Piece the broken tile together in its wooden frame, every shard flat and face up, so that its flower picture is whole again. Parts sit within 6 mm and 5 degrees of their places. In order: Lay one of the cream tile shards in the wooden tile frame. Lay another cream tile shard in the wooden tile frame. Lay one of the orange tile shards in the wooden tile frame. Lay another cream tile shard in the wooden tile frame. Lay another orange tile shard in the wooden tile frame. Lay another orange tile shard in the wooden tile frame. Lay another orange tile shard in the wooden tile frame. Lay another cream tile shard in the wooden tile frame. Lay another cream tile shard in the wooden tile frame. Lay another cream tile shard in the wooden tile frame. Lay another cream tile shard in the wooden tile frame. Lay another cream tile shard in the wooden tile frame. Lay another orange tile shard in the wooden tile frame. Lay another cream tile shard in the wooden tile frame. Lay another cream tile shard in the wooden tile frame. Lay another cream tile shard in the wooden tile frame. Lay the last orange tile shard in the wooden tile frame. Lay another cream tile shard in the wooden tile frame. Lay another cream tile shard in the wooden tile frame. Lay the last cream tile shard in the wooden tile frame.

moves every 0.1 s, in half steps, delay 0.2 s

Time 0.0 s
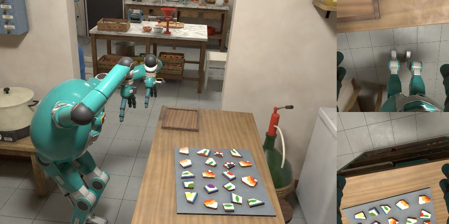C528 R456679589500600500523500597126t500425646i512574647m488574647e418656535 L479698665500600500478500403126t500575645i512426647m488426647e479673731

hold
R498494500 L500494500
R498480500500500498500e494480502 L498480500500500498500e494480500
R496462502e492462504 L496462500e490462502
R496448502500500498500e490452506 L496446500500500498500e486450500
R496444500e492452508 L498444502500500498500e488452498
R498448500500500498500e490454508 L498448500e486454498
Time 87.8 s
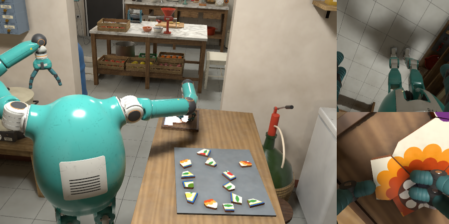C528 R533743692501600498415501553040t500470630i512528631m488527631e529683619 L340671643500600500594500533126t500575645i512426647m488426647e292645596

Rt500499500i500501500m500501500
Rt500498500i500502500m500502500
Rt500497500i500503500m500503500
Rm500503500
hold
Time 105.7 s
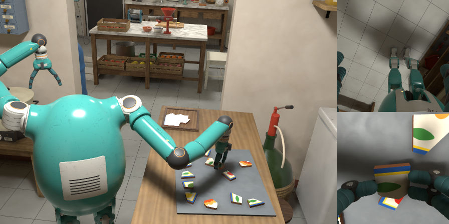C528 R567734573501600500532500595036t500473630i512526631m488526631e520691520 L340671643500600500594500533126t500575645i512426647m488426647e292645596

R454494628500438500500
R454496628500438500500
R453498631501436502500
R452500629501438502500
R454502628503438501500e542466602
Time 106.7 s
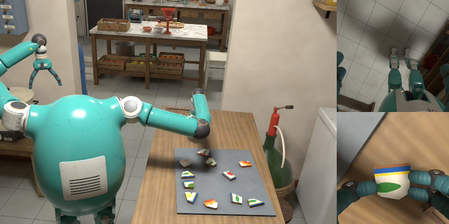C528 R542733643500600499423501564036t500473630i512526631m488526631e543681573 L340671643500600500594500533126t500575645i512426647m488426647e292645596

R460516614503444501500
R468520597503454501500
R479526566502470499500
R488528535502484499500
R495522512501492502500
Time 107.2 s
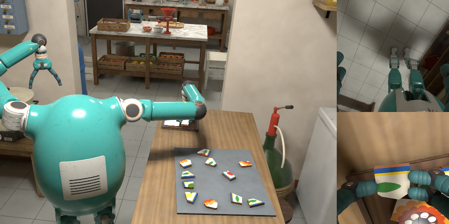C528 R531737674500600499402500518036t500473630i512526631m488526631e539676601 L340671643500600500594500533126t500575645i512426647m488426647e292645596

hold
R500502500
hold
hold
R501500502503502501500
R501500502505502502500
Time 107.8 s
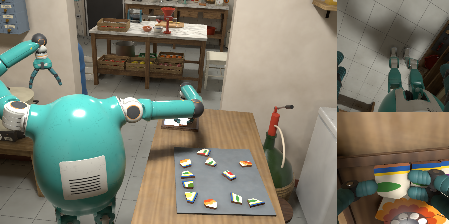C528 R530741677500600500401500513036t500473630i512526631m488526631e538678603 L340671643500600500594500533126t500575645i512426647m488426647e292645596

R500502500
R498506501
R498506505
R497506508
R496506506
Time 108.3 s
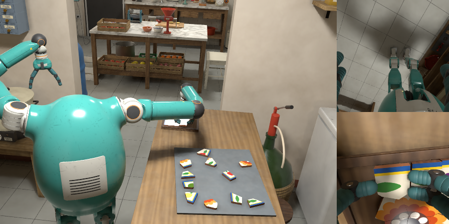C528 R530741677499600502401499513036t500473630i512526631m488526631e538679602 L340671643500600500594500533126t500575645i512426647m488426647e292645596

R499506503
R500506500
R501504497i500493498
R499502498t500504499i500496499m500497499
R499500498t500499500i500501500m500501500
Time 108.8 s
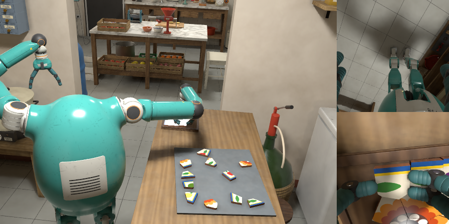C528 R530743678499600502401499513036t500473630i512526631m488526631e538680603 L340671643500600500594500533126t500575645i512426647m488426647e292645596

Rt500498500i500502500m500502500
Rt500497500i500503500m500503500
Ri500503500m500503500
hold
hold
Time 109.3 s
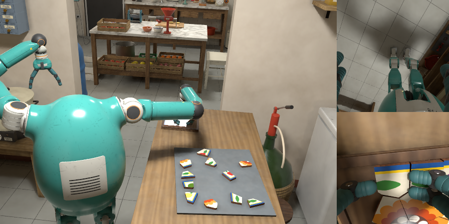C528 R530743678499600502401499513040t500471630i512528631m488528631e538680602 L340671643500600500594500533126t500575645i512426647m488426647e292645596

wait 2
R500494500
R500488500
R504478494500504500500
R509470482500512500500
R520470454498526501500
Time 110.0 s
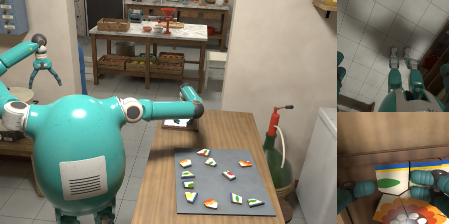C528 R530740677499600502401499515042t500470630i512529631m488529631e538678602 L340671643500600500594500533126t500575645i512426647m488426647e292645596

R530474425498542501500
R543478398500558500500
R554480384500568500500t500501500i500499500m500499500
R557484378497570499500
R555488377497572499500
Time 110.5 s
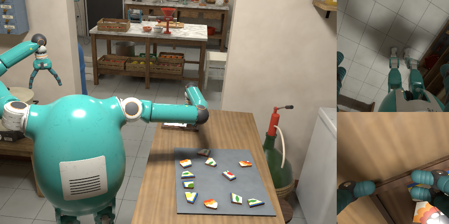C528 R538734659500600502413498550042t500470630i512529631m488529631e542678586 L340671643500600500594500533126t500575645i512426647m488426647e292645596

R555492377498572501500
R556494374498572501500
R556496374498572501500t500501500i500499500m500499500
R556498374498572501500
R554498375498572501500
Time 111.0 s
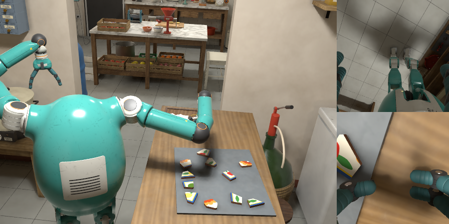C528 R555731621500600502471499596040t500471630i512528631m488528631e539684548 L340671643500600500594500533126t500575645i512426647m488426647e292645596

R554500375497572499500
R555504377497572499500
R555508377498570501500
R555510377498570501500
R553512382500570500500
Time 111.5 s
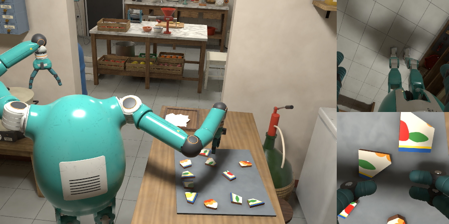C528 R569731590501600500532500595039t500471630i512528631m488528631e530685530 L340671643500600500594500533126t500575645i512426647m488426647e292645596

R548518394500562500500
R539524412500550500500
R525528443497532499500
R513530471497516499500
R504520491499506498500
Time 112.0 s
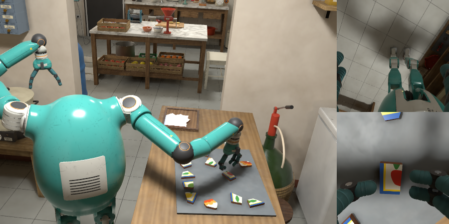C528 R582737561500600500579500561039t500471630i512528631m488528631e521687518 L340671643500600500594500533126t500575645i512426647m488426647e292645596

R502508499
hold
hold
R500516500
R500532500500498500500
R499532498
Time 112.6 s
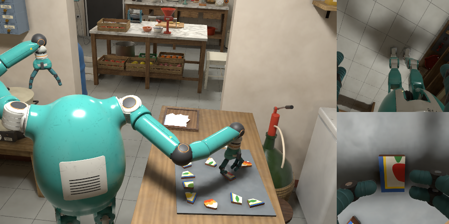C528 R582740560501600500581500559039t500471630i512528631m488528631e520689519 L340671643500600500594500533126t500575645i512426647m488426647e292645596

R500520500t500504500i500495500m500495500
R500510500t500510500
Ri500494500m500495500
Rt500498500i500499500m500499500
Rt500499498i500496498m500497498
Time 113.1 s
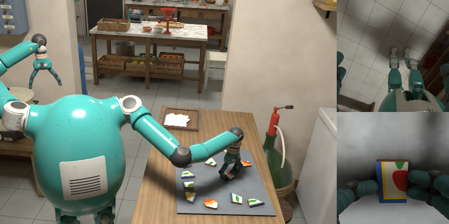C528 R582745559500600500580500560032t500475630i512525631m488525631e520691519 L340671643500600500594500533126t500575645i512426647m488426647e292645596

Rt500500498m500496498
Rt500503498i500496498
R500498500
R500496500
R500492500
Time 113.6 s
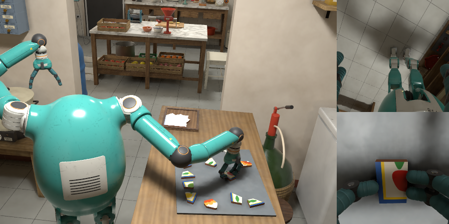C528 R582745560500600500580500560032t500474629i512524630m488523630e520691519 L340671643500600500594500533126t500575645i512426647m488426647e292645596

R498488501m500498500
R496476506t500503499i500497500m500497500
R495468516500496500500t500504498
R488468539501492502500t500505498i500496499m500496499
R480470563501486502500t500506498i500495498m500495498
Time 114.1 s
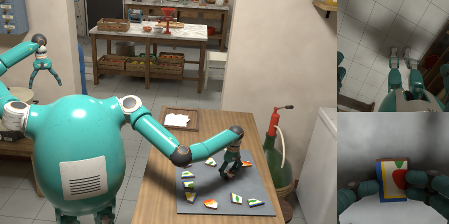C528 R582741561501600500580500560031t500475629i512523630m488523631e520689519 L340671643500600500594500533126t500575645i512426647m488426647e292645596

R470474593500480500500i500494498m500494498
R462478613500476500500t500507498
R459482623500474500500t500508497i500493497m500493497
R457486629500472500500
R458490631501472502500
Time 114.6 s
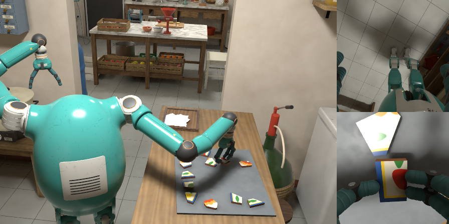C528 R574734583500600500568500573030t500475630i512522631m488522631e528688528 L340671643500600500594500533126t500575645i512426647m488426647e292645596

R457492629501472502500
R457494629500472500500
R457496629500472500500
R458496631500472500500
R458498631500472500500e525464604
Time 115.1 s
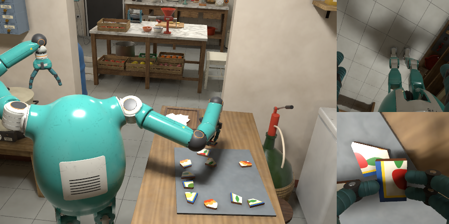C528 R562732619500600499546500589030t500475630i512522631m488522631e539687553 L340671643500600500594500533126t500575645i512426647m488426647e292645596

R457500629503472501500e518460607
R454504628503472501500
R455508625503472501500
R459512619500474500500t500509496m500492497
R468516601502478499500
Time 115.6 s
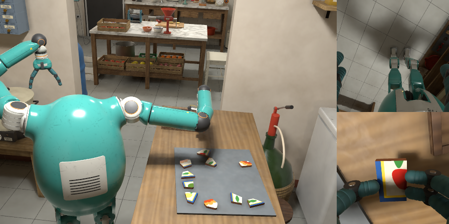C528 R550732655500600499521501598030t500475630i512522631m488522631e542679584 L340671643500600500594500533126t500575645i512426647m488426647e292645596

R477520576503484501500
R486530545503490501500
R494532523
R496522509
hold
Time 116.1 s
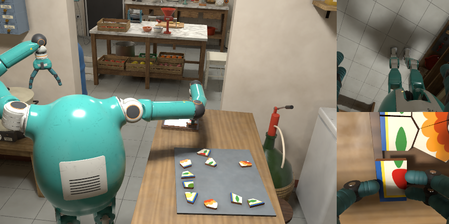C528 R544738675500600499506501600030t500475630i512522631m488522631e538679601 L340671643500600500594500533126t500575645i512426647m488426647e292645596

R500500500500498500500
hold
hold
hold
R502502499500504500500
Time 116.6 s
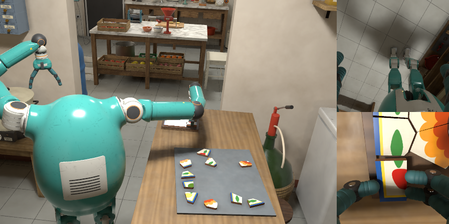C528 R543740676500600500505500600030t500475630i512522631m488522631e538680602 L340671643500600500594500533126t500575645i512426647m488426647e292645596

R504504498501506497500
R502508499
R499508498500502500500
R497506499
R496506500
R496506500
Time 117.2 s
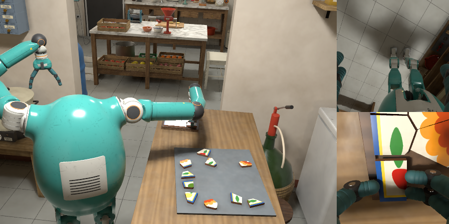C528 R544741676501600500508500600030t500475630i512522631m488522631e538681601 L340671643500600500594500533126t500575645i512426647m488426647e292645596

R498508501
R502508499
R504508498t500507497i500495499m500494498
Rt500502499i500498500m500498500
R502502499t500499500i500501500m500501500
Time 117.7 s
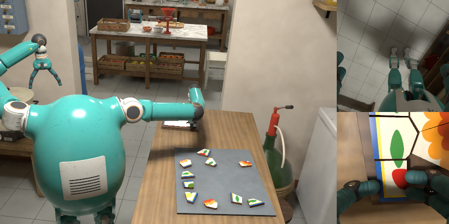C528 R543743676501600500508500600030t500475630i512522631m488522631e538682601 L340671643500600500594500533126t500575645i512426647m488426647e292645596

Rt500498500i500502500m500502500
Rt500496500i500504500m500504500
hold
Rt500498500
Rt500500499
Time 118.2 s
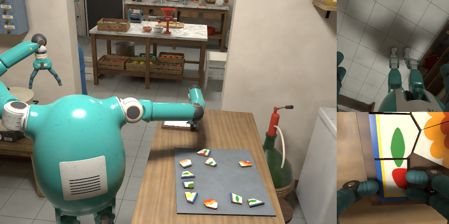C528 R543744676501600500508500600035t500473630i512525631m488525631e538682601 L340671643500600500594500533126t500575645i512426647m488426647e292645596

hold
Rt500501500
Rt500501500m500500499
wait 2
R500494500
R499486498
R500474491
R503466479500502500500t500499500i500501499m500501500
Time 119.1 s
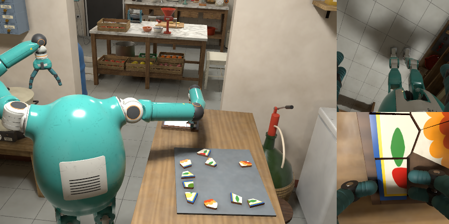C528 R543743676501600500508500600037t500472629i512526631m488526630e538681601 L340671643500600500594500533126t500575645i512426647m488426647e292645596

R511468450500506500500
R517474418498508501500t500496500i500504499m500504500
R522478391499512503500t500497500i500503500
R525482376500512500500t500497500i500504500m500504500
R527488366500514500500t500496501i500504501m500504501
